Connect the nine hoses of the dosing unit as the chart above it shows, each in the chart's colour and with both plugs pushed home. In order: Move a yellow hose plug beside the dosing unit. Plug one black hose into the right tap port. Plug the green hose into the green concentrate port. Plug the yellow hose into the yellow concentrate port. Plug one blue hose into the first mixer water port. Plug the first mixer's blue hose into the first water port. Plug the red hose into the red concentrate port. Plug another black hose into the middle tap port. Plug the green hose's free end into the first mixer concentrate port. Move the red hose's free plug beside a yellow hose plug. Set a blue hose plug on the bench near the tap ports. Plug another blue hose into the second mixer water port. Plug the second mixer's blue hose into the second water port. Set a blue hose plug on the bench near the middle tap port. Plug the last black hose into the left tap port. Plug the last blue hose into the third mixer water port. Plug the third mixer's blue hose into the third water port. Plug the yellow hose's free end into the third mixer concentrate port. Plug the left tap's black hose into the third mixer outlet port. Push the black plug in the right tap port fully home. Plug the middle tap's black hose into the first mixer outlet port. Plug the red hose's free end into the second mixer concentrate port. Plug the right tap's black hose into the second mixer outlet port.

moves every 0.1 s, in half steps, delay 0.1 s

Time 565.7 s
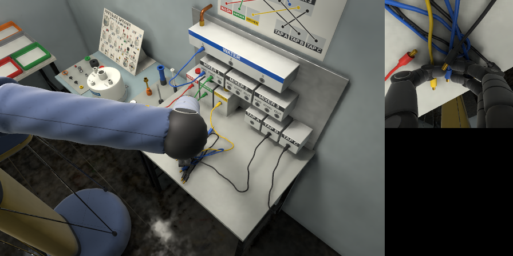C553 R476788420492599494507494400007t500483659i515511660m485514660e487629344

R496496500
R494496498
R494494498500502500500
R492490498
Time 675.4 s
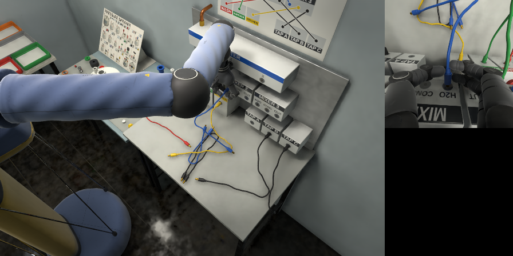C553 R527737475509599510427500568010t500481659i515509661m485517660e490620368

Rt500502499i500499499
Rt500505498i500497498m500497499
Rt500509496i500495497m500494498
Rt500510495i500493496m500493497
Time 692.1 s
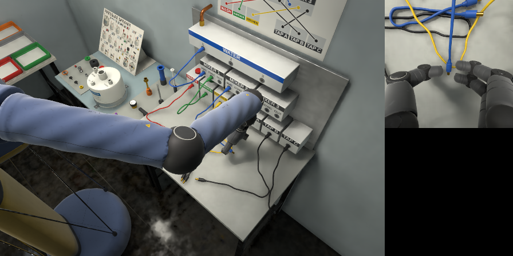C553 R531777430480597514556500583023t500477659i515522660m485522660e484644343

hold
hold
R498496502
R498498502
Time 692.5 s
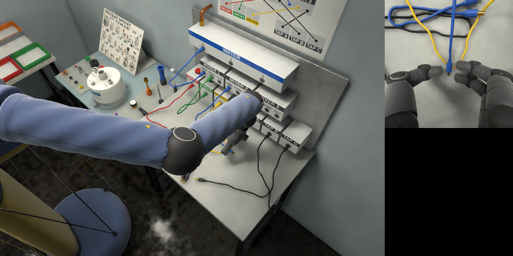C553 R531778430480597514556499583023t500477659i515522660m485522660e484644342

R496502504
R492508504498502496500
R490514506498504494500
R490518506498504494500
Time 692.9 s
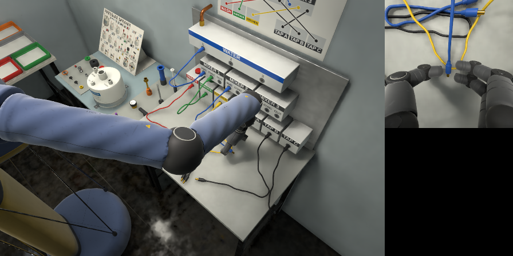C553 R531779431482597514557499582023t500477659i515522660m485522660e484645343

R490518506496502494500
R492516506498502494500
R494510504498502496500
R494504500
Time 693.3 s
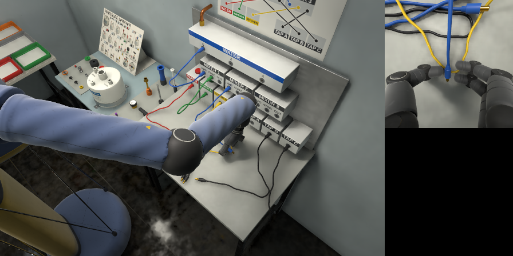C553 R530784432486598512559498581023t500477659i515522660m485522660e484647343

R496500502500500498500
hold
hold
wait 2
R496496500
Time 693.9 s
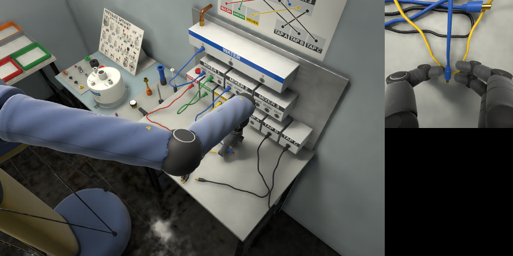C553 R529785432487598512559498581023t500477659i515522660m485522660e484648344

R496498498
R496502498
R494506498
R494508500
R496508500
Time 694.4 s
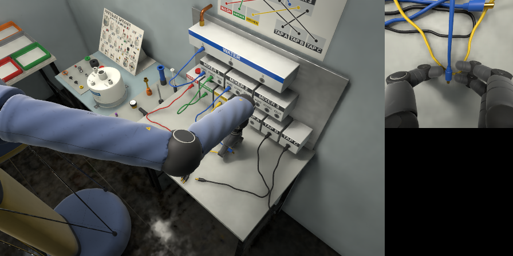C553 R529786432487598512559498581023t500477659i515522660m485522660e483648343

R498508502
R498508500
R498508500
R496496500
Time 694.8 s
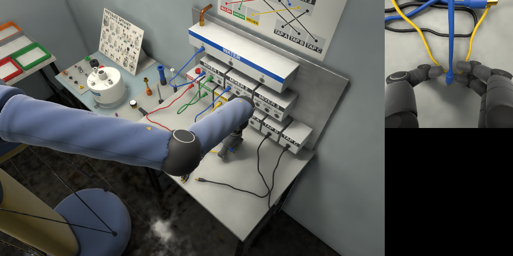C553 R529788432487598512559498581023t500477659i515522660m485522659e483650344

Rm500500501
hold
hold
hold
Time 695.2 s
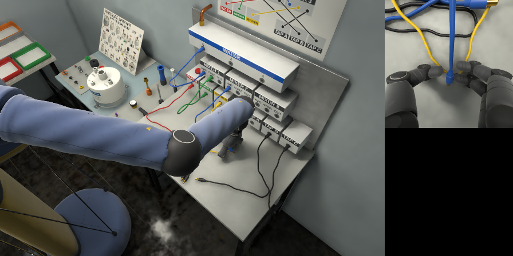C553 R529788432487598512559498581023t500477659i515522660m485522660e483650344

hold
Rt500503500i500498500m500498500
Rt500505500i500495500m500495500
hold
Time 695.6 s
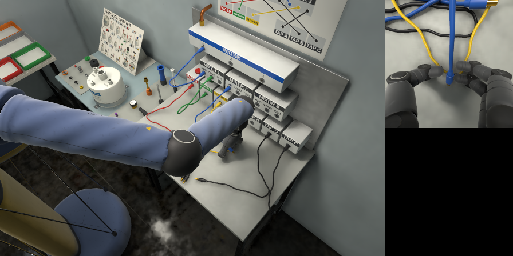C553 R529788432487598512559498581020t500478659i515521660m485521660e483650344

Rt500504500i500495500m500495500
Rt500503500i500495500m500495500
Rt500503500i500495500m500495500
Rt500498500i500495500m500501500
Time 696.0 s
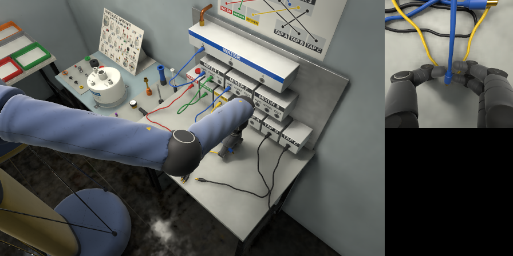C553 R529788432487598512559498581011t500483659i515515660m485516660e483650344

R496500500i500495500
Ri500495500
R498498500i500495500
Ri500495500
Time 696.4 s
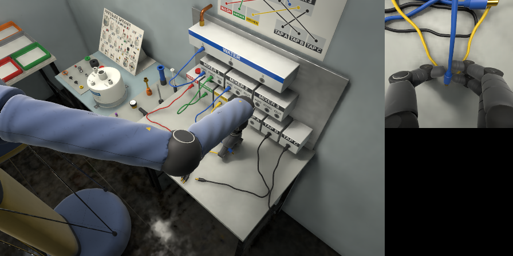C553 R529788432487598512559498581010t500481659i515509660m485517659e483650344

Ri500495500
Rt500502500i500500499
Rt500504499i500500499m500499500
Rt500506500i500498500m500496501
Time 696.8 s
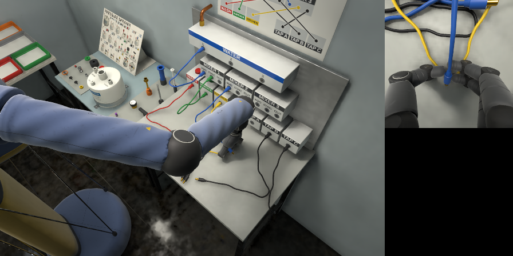C553 R529788432487598512559498581007t500481659i515505660m485517659e483650344

Rt500506500
Rt500502499i500499500m500499500
Rt500504498i500497499m500497499
hold
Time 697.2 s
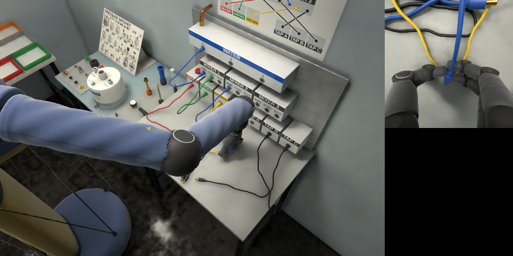C553 R529788432487598512559498581003t500485659i515504660m485516660e483650344

hold
hold
hold
hold
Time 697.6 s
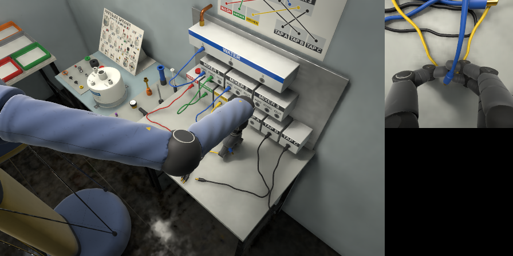C553 R529788432487598512559498581001t500486658i515502659m485516660e483650344

hold
hold
hold
hold
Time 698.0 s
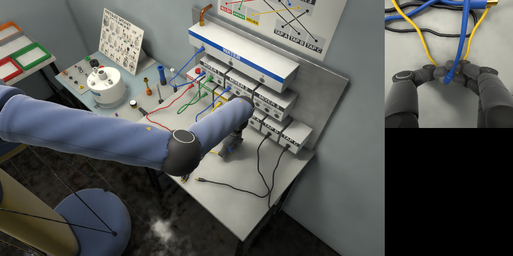C553 R529788432487598512559498581001t500486658i515502659m485516660e483650344

hold
hold
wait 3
Rt500500499i500504500m500498499
Rt500494500i500513501m500503500
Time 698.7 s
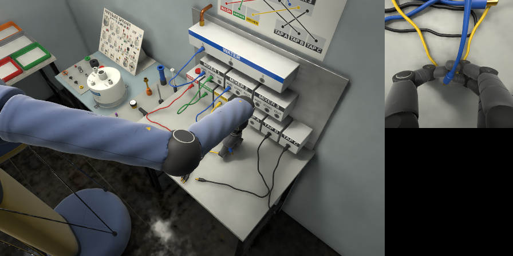C553 R529788432487598512559498581000t500486658i515502659m485516660e483650344

Rt500491500i500519501m500506500
Rt500491501i500517501m500507501
Rt500494500m500507501
Rm500506501
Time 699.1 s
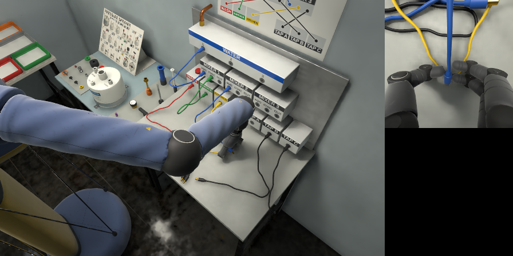C553 R529788432487598512559498581018t500478658i515518660m485519659e483650344

Rt500499500
Rm500504502
hold
hold
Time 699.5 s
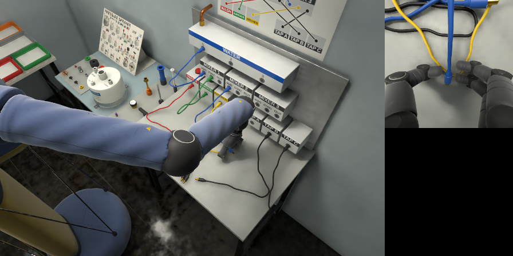C553 R529788432487598512559498581025t500476659i515523660m485523659e483650344

Rm500502502
hold
R498494500
R498492500
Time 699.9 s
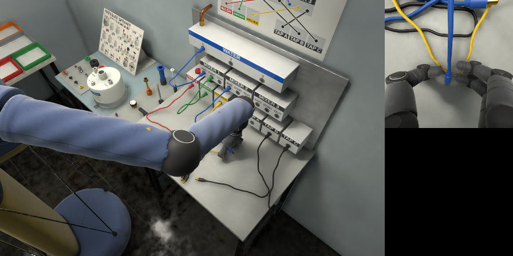C553 R529788432487598512559498581025t500476659i515523660m485523660e483650344

R498490500
R498490498m500499500
Rm500498499
hold
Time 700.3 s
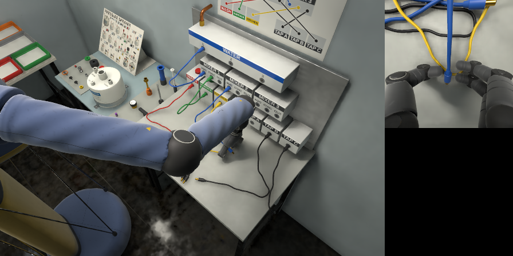C553 R529787432487598512559498581026t500476659i515523660m485525661e483649344

R496496500
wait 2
R498496500502502502500
R498496500504502506500
R500498498506502510500
